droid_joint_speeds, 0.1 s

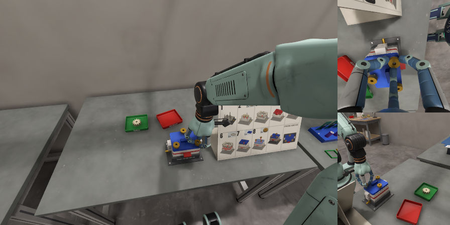R joints 2 -3 123 0 49 -138, 338 -15 128, 0 0 -100, -71 70 0, 24, tips 0 -20 147, 19 10 148, -16 8 147. Torso joints 187. Base. Camera 57 188 619, 69 -19 -70, -27 -96 0

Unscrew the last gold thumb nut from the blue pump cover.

[0.01, -0.05, -0.06, 0.01, 0.12, 1.82, 0.77, 0.000, -0.032, -0.008, 0.016, 0.019, -0.008, -0.033, 0.023, -0.007, 0.000, 0.000, 0.000, 0.00]
